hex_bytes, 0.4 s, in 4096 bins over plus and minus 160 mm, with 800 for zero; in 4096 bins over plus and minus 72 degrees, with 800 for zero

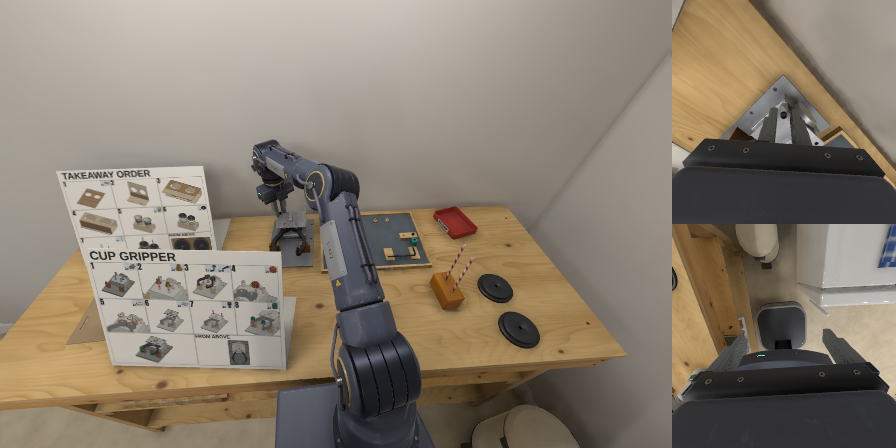R 406 431 -90, 0 100 0, 11 0 -99, 110. L -197 603 667, 0 100 -1, 73 1 69, 18. Base. Head 84 45. Camera 685, 0 71 71, 100 0 0

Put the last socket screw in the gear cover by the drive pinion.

8008008008008008000007B584A67280180081CD5F800800800800800
